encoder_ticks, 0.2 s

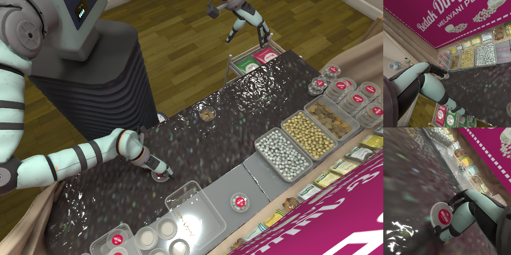R joints 8 68 -48 116 23 -65 109, 355 -351 -8, 1 4 -100, 94 -34 0, 39, tips 13 4 98, 13 74 99, 6 37 56. L joints 72 8 -31 83 67 -131 97, 560 -25 317, 0 0 -100, -100 0 0, 81, tips 13 10 103, 18 -89 104, 3 -89 105. Torso joints 292. Camera 509 -573 775, -9 47 -88, 98 19 0
2140,2819,1500,3363,2309,1304,3284,39,13,4,98,13,74,99,6,37,56,2862,2142,1693,2987,2808,558,3152,81,13,10,103,18,-89,104,3,-89,105,292

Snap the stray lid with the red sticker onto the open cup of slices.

2157,2846,1497,3403,2344,1273,3300,24,13,7,98,13,71,99,6,37,56,2861,2143,1693,2990,2808,557,3153,81,13,10,103,18,-89,104,3,-89,105,292
